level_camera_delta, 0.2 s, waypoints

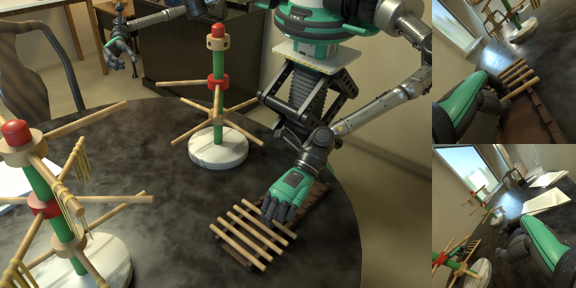R -287 407 957, 69 27 -68, -70 -1 -71, 30, tips 15 24 124, 24 69 126, 6 69 125, -10 40 67, -21 39 59. L 130 601 481, -18 97 -19, 68 26 69, 9, tips 15 -33 125, 24 -58 126, 7 -57 126, -10 -40 66, -22 -39 59. Base. Camera 627, 0 61 79, 100 0 0

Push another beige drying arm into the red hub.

R500500500500500500499t500500500i500499500m500500500r500500500l500500499 L500501500500501500491t501489496i499504498m499504497r500500496l501499496 B500500500
